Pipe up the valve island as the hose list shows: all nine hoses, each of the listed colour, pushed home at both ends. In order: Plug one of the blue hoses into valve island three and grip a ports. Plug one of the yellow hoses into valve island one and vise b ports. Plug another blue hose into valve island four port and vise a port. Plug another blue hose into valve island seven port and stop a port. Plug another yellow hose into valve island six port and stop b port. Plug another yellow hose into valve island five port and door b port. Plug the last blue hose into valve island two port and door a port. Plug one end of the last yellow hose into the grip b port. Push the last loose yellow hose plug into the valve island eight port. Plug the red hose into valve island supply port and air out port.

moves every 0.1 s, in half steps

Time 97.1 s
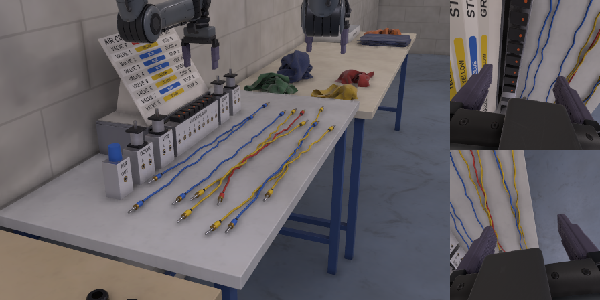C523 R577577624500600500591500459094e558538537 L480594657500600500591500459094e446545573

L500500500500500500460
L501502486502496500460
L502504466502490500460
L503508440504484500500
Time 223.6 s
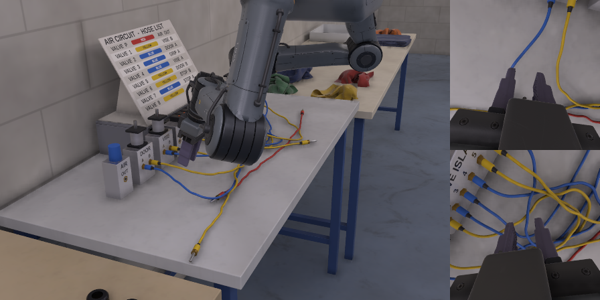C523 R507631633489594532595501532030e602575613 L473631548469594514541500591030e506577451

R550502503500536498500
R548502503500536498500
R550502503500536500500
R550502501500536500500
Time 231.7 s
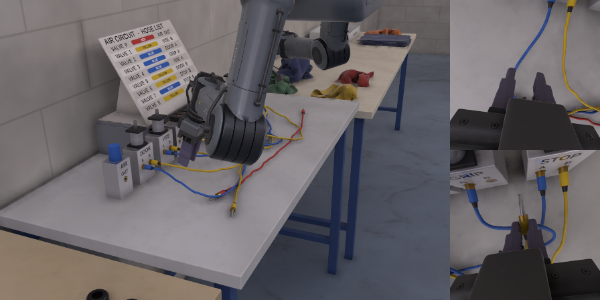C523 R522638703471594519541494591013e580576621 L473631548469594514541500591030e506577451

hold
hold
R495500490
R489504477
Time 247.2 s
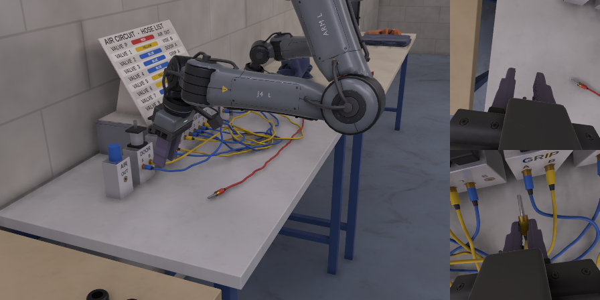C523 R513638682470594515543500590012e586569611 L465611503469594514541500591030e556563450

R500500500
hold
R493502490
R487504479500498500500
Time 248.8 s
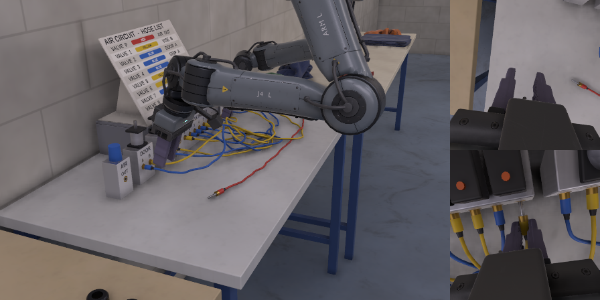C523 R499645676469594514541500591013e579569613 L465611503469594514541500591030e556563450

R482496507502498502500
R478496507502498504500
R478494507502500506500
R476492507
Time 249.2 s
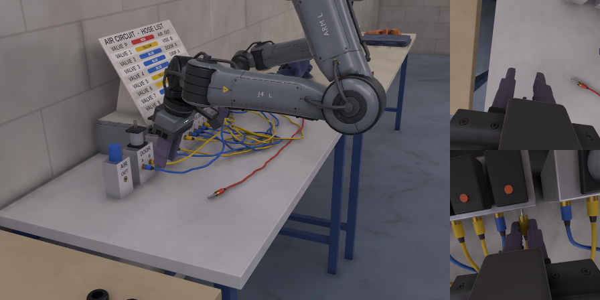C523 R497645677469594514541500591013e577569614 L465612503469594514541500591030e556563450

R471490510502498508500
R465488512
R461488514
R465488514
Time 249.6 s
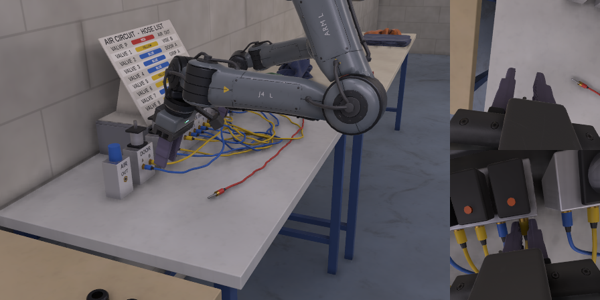C523 R494645678468594514541500591013e575568616 L465612503469594514541500591030e556563450

R469490512
hold
hold
R482494507502500504500
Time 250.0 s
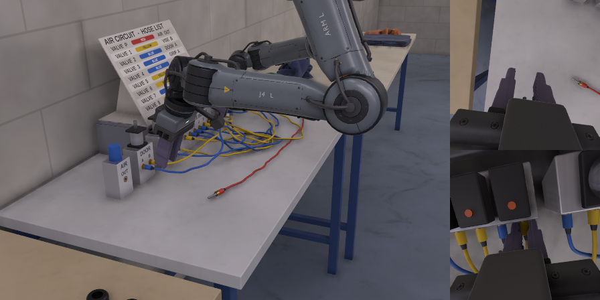C523 R494645678468594514541500591013e574568616 L466612503469594514541500591030e556563450

R494498502500500500500
R502500498500500498500
R508500496
R508500496
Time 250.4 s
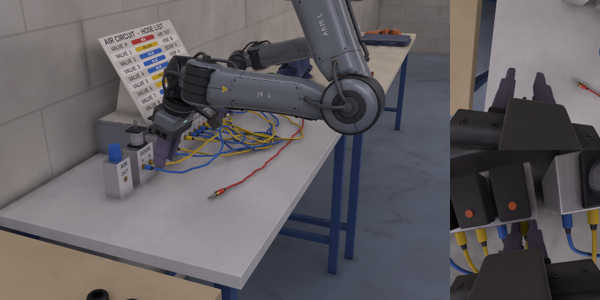C523 R494645678469594514541500591013e575568615 L464611504469594514541500591030e556564450

hold
R504500498
R502500498
R502500498
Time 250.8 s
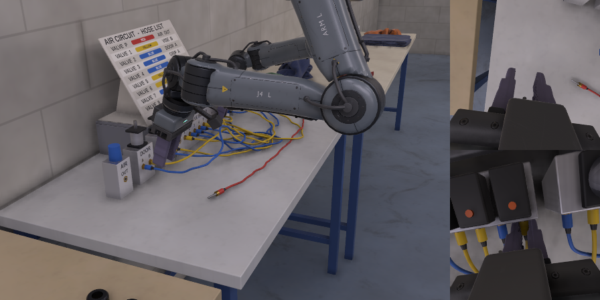C523 R494645678469594514541500591013e575568615 L465611504469594514541500591030e556563450

hold
hold
R502500498500498500514
hold
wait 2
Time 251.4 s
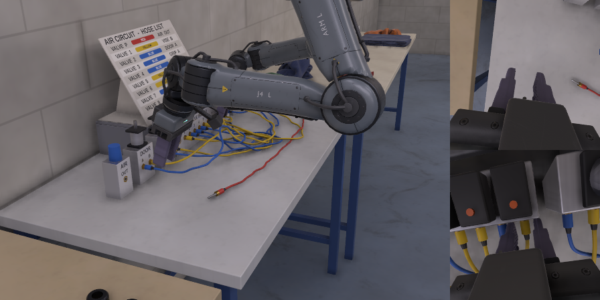C523 R494645678469594514541500591027e575568615 L465611503469594514541500591030e556563450

hold
hold
R504490500 L502502508500496500500
R508472498500502500500 L509510521500486500500
R518462499498506500500 L518518533500480500500
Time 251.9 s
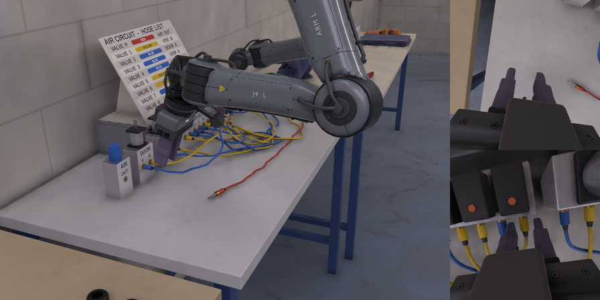C523 R495642678469594514541500591027e576569614 L466612506468594513537500593030e549562440

R537458508498514500500 L524520539500474500500
R553458523500522500500 L531520544500470500500
R568468532500528500500 L535520548500468500500
R574480536500534500500 L537518550502466498500
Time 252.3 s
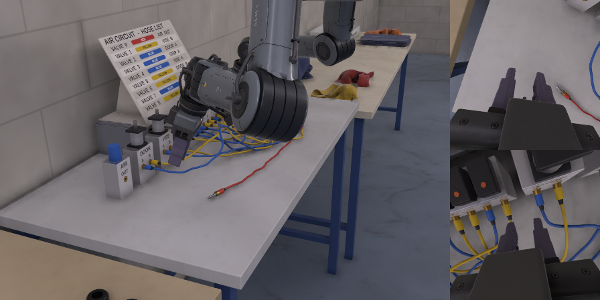C523 R506633682471594518555500584027e581570609 L471617515466594505515500599030e514556426

R579488541500536500500 L539518554502466498500
R583492543500536498503 L541518556500466498500
R581496543500536500500 L535516556500466500500
R579500542500536500500 L537518556500466500500
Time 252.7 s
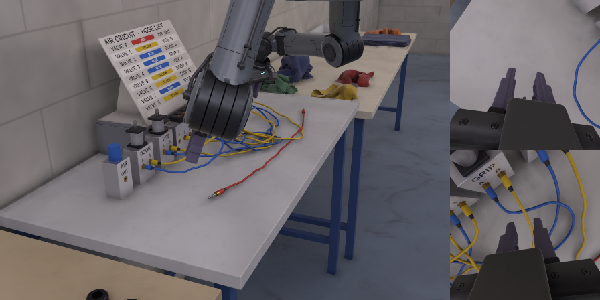C523 R524631691477594525576500565027e586571606 L479620527466594496488500599030e498559439

R581504541500536500500 L537520554500466498500
R579504544502536500500 L535522554500466498500e508530576
R581508543500538498500 L535528552500466500500e512528573
R579510542500536498500 L533534548500464500500e514522571
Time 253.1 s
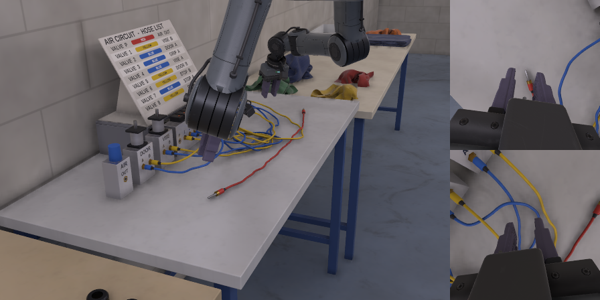C523 R542633701486594531591500541030e590570606 L487626539468594487462500593030e498566456

R579512542502536500500 L529542544500464500500
R581516541502536500500 L526548539500466500500
R578520540500536500500 L522556529500466500500
R576526538500536500500 L515558519502466500500
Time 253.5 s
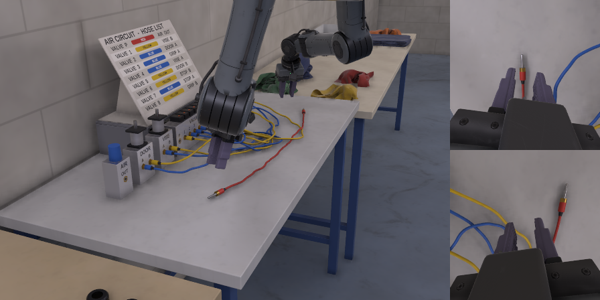C523 R559636710495594533599500515030e593569609 L493637547473594478438501579030e502569470

R572532536500536500500 L511552509502472500500
R566536532500534500500 L506540504500480500500
R552532525502528500500 L502522502500490500500
R535528516502520498500
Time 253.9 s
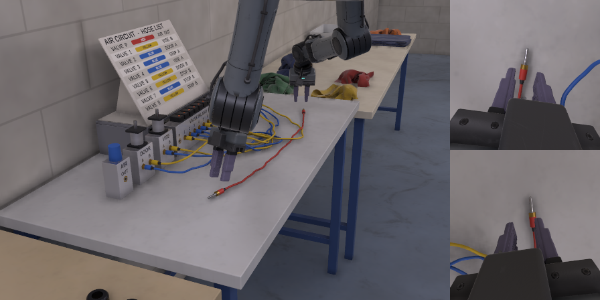C523 R574644717503594534599501489030e593567614 L494645549477594474427500568030e506571476

R516516507500510498500
R504504502
L500500500
hold
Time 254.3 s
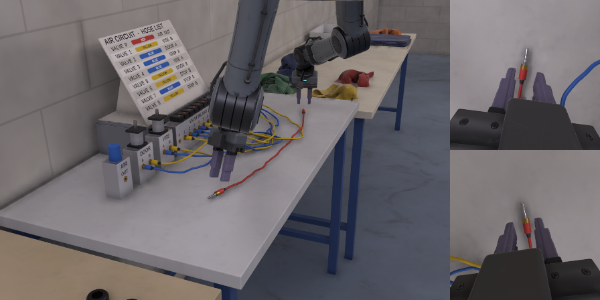C523 R576646718505594534599500485030e593566616 L494645549477594475427500568030e506571475

R500502498 L500504500
R497514490 L502516502
R497526484500498500500 L504530502
R499534486500496502500 L504536500500498498500
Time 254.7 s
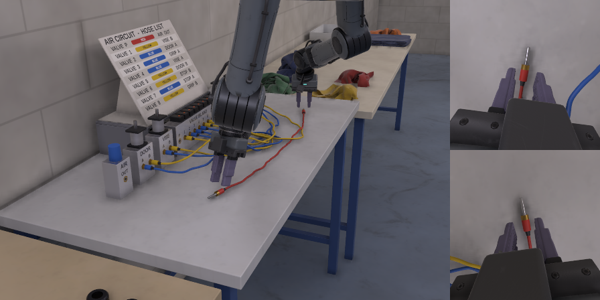C523 R576650716505594534599500486030e593567615 L495650549477594474426500568030e507571477

R500536492 L502536502
R500530498 L502528502502500500500
R498520500 L500520500
R500510500
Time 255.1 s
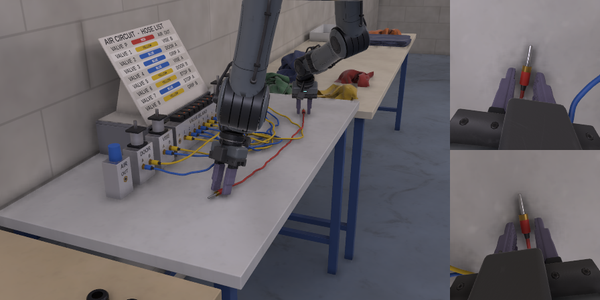C523 R576656715504594534599501487030e592566616 L495656549477594475426500567029e510571479

hold
hold
R500500500500500500470 L500502500500500500470
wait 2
R500500500
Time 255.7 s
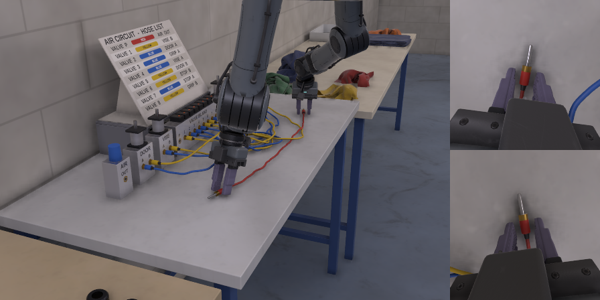C523 R576656715504594534599501487024e592566616 L495656549477594475426500567029e510571479

hold
hold
hold
hold
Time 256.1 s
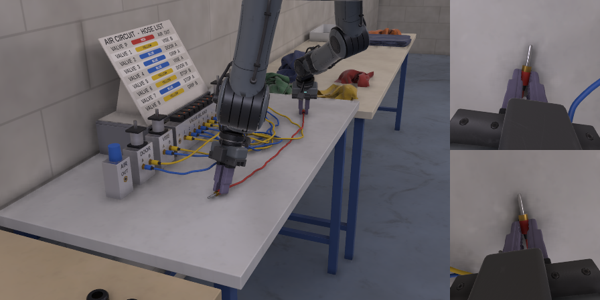C523 R576656715504594534599501487013e592566616 L495656549477594475426500567013e510571479

R500478498500498500500 L502486498
R496452494500494500500 L502470498500504500500
R481438477500486500500 L496458498500512500500
R459436456500478500500 L488452499500518500500
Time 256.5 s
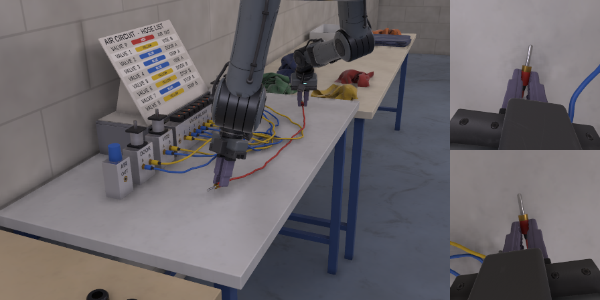C523 R573645712501594534600501495013e595568611 L495649549476594477431500572013e508571476

R444446437500474500500 L480450495500524500500
R436456428500472500500 L475454491500528500500
R429466422500472500500 L469462488498528500500
R427472420500470500500 L465468486498528500500
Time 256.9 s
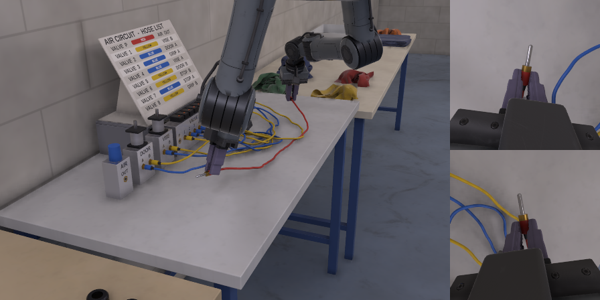C523 R558635696494594535599500516013e596570597 L489639547471594482447500585013e502569469

R427478418498470500500 L461472486500528500500
R427482416498470500500 L457474484500528500500
R425484416500470500500 L455478485500528500500
R427484418500472500500 L455482485500528500500
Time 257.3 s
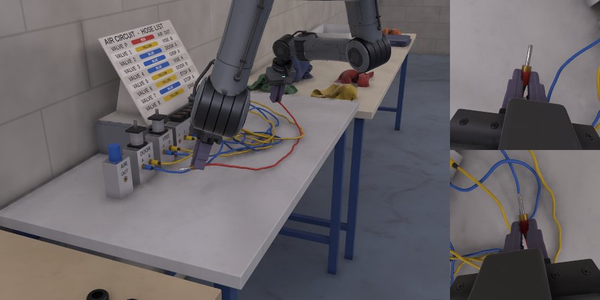C523 R542631677487594532593500538013e599570587 L479634543468594488466500594013e499567461

R427488418498472500500 L457486482500528500500
R425492418498470500500 L455488483502528500500
R425494418500470500500 L453492483500528500500
R425496418500470500500 L453494483500530500500
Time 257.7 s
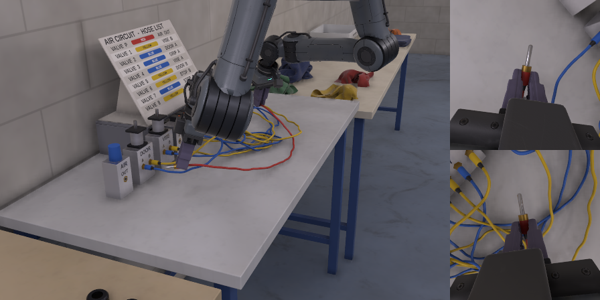C523 R526629659481594529582499557013e603569584 L469631540467594496488500599013e500566454

R425500420500470500500e513496525 L453498485500528500500
R421504420498472500500e506500534 L453502483500528500500
R421508422498472500500e494502536 L453504485500528500500
R421512422500470502500e482504533 L453506485500528500500
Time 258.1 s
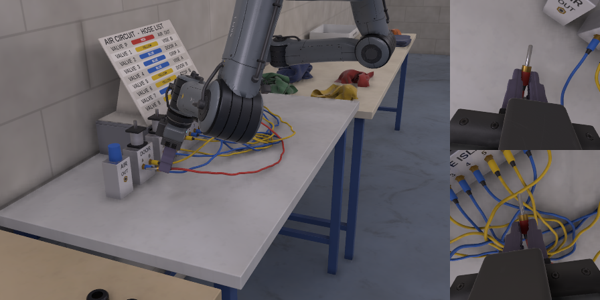C523 R509630642475594523567499574013e605568592 L459632536467594503510500600013e503566450

R419518425500470502500e474506534 L453512485500528500500e501498490
R421522424498472500500e462508532 L455518485500528500500e494496492
R424524430498472500500e453508527 L455520489502528500500e490494495
R432526440500474500500e453508519 L461520490502528500500
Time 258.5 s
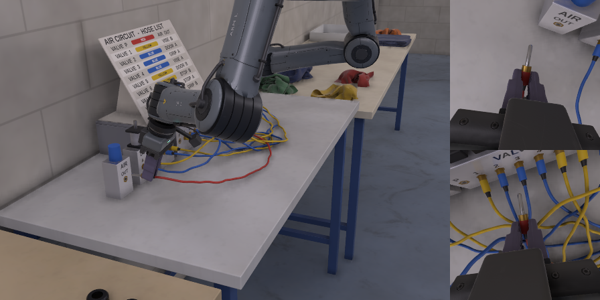C523 R492635626471594517549499587013e597570600 L449636533468594511531500595013e503565448

R447524453500480500500e459508510 L467520492500524500500
R460518464498486500500e468506506 L473516492500516500500
R479508481e482502501 L488510497500508500500
R494502494e496500498
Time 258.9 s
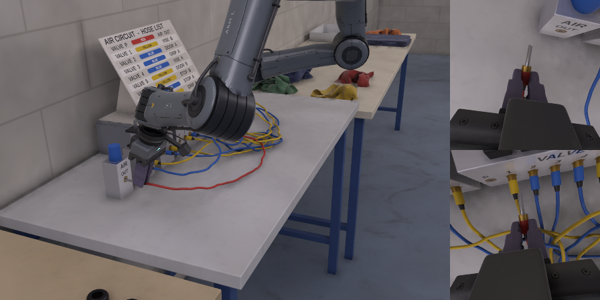C523 R485638620469594514542500591013e590571602 L444639532469594514541500591013e500564448

Re502500498
hold
R498500498
R493502488 L505500512
R487504477 L509502525
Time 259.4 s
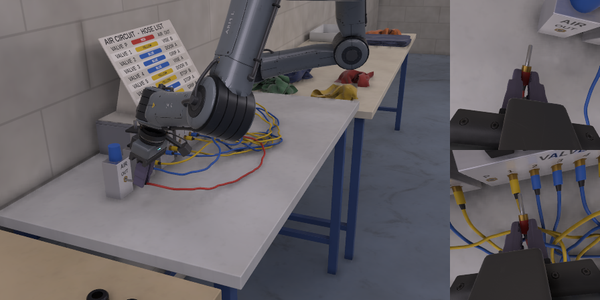C523 R484639618469594514542500591013e589571602 L445639533469594514541500591013e499564448

R478508467500500502500 L510506539
R472514462 L511510545500502500500
R470522474 L502518542
R469526492 L488528527
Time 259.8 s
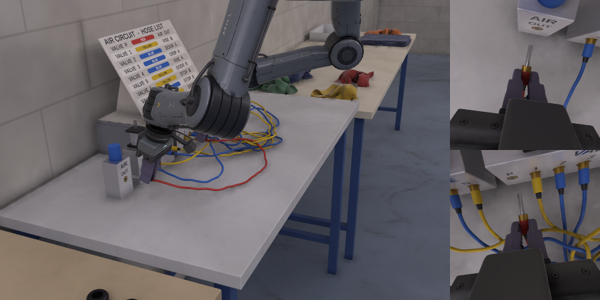C523 R479642612469594514542500591013e585571603 L447642542470594514542500591013e497565455

R472520504 L479522517
R476510507 L479510511
R480502507 L481502511
R480500507 L482500507
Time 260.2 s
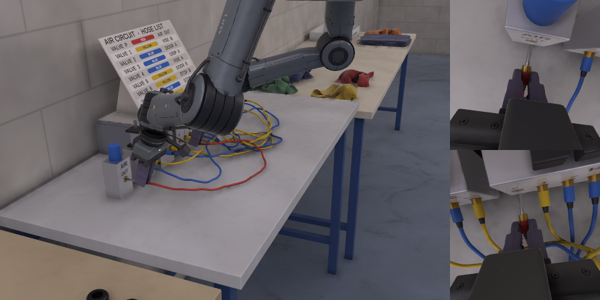C523 R474645613469594514541500591013e579572603 L443645545470594514542500591013e495566460

R482500507 L482498507
R480498507500500502500 L482498507
R480496509 L482496509500500502500
R480496509 L482496507
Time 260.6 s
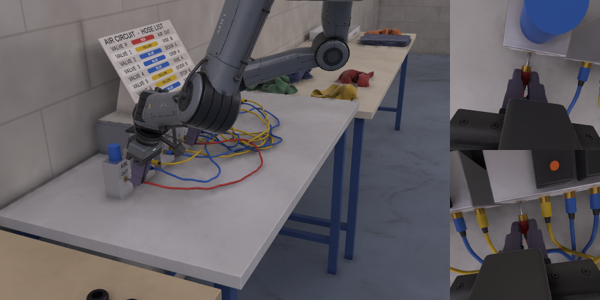C523 R471645614469594514541500591013e575572603 L439645547469594514542500591013e494565463

R477496511502500504500 L479494509502500502500
R473494512 L475494511
R475492511 L475492511502498504500
R471490514500502508500 L475490509
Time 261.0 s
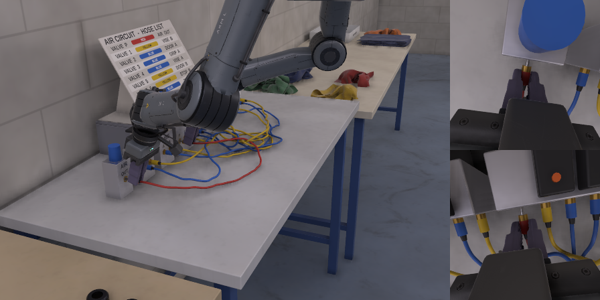C523 R469645615469594514541500591013e573572603 L438645547469594514541500591013e493565464

R467488516503502510500 L469488512504500506500
R461486520503502510500 L463486514
R455486523 L457484517504498508500
R451484525505502510500 L453484519
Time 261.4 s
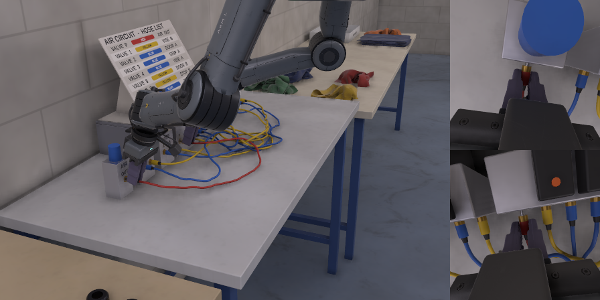C523 R468645616469594513541501591013e571571603 L436645548469594515542499591013e492565465

R451484525 L455484519
R461486520 L459484516
R461486520503502510500
hold
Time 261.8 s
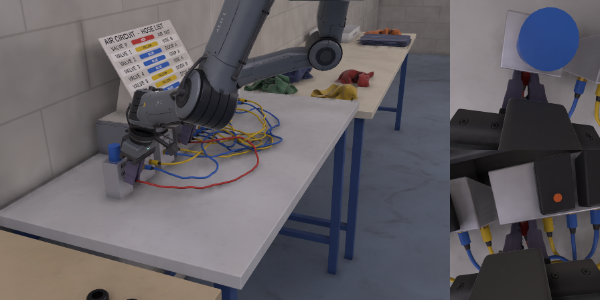C523 R466645617468594514541500591013e569571603 L435645549469594514542500591013e491565467

hold
hold
R477494511502500504500 L477490509502500504500
R492500504500500500500 L492498504500500500500
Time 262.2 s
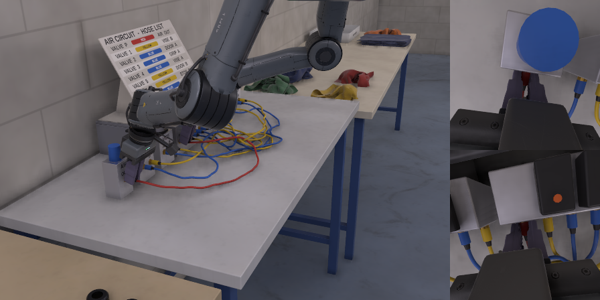C523 R466645617468594514541500591013e570571603 L435645549469594514542500591013e491565467

R502502500500500500500 L504498500e501500490
R510502495 L510500495
R510502495 L512500495
hold
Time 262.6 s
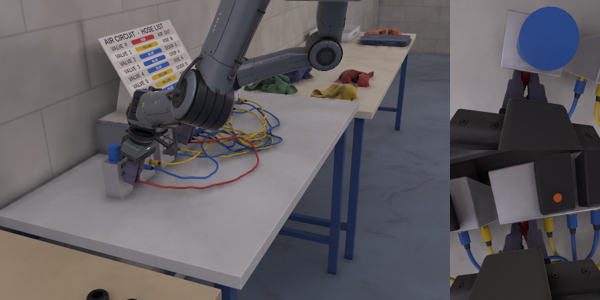C523 R466645617468594514541500591013e572572603 L435645549469594515541500591013e491565465

R504502498 L506498498
R500502500 L502498500
R500502500 L500498500
hold
hold
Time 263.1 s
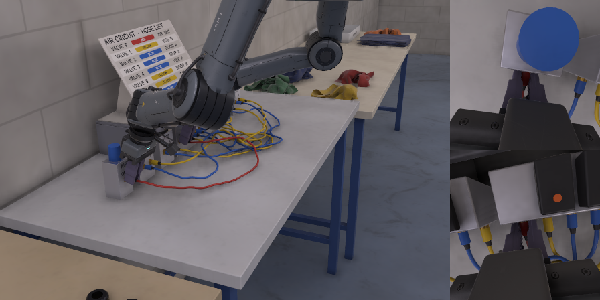C523 R466645617468594514541500591013e571571603 L435645549469594514542500591013e491565465

R502502500500500498514 L502500500500500500514
hold
hold
hold
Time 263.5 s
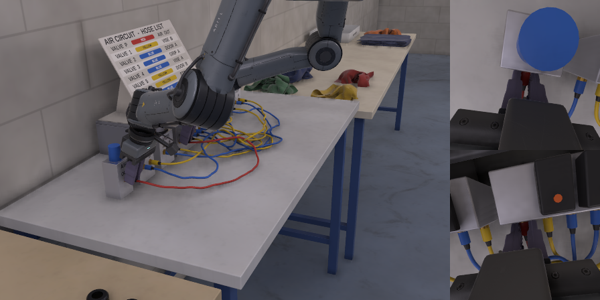C523 R466645617468594514541500591015e571571603 L435645549469594514542500591021e491565466

hold
hold
R500488498 L502488498
R506470496 L508470496
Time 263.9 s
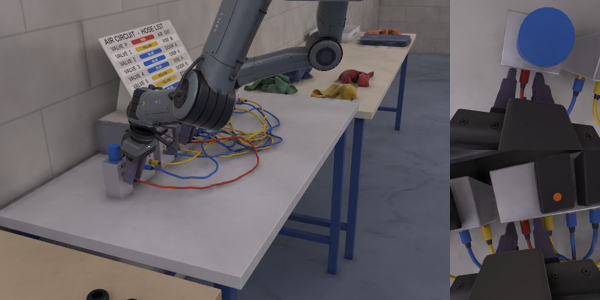C523 R466643616469594514541500591027e571572603 L436643548469594514542500591027e492565465

R520450493 L518450491
R533434486 L533434484
R551430477 L551428477
R568434468 L566434468
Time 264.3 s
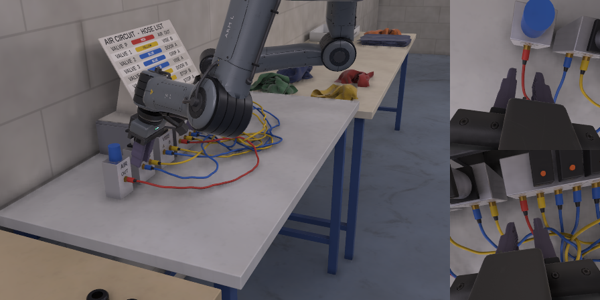C523 R475629612468594514541500591027e581572601 L444628544469594515542499591027e499567459

R578446465 L576448464
R578460463 L578460463
R566472468500500500503 L566472470498500500503
R551484477 L549484477
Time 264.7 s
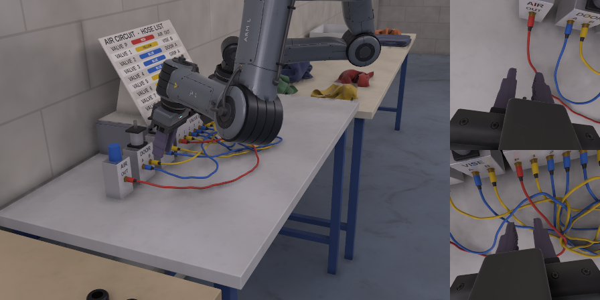C523 R491620605468594514541500591027e597569603 L460620537469594514542500591027e511568450

R529494486 L529494486
R512498493 L514500495
L502500500
hold
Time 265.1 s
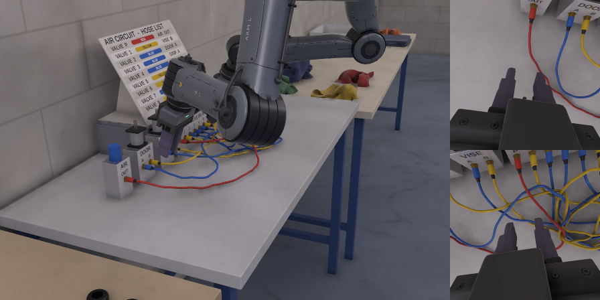C523 R493620604468594514541500591030e601568605 L462619536469594514542500591030e512567447

hold
hold
hold
hold
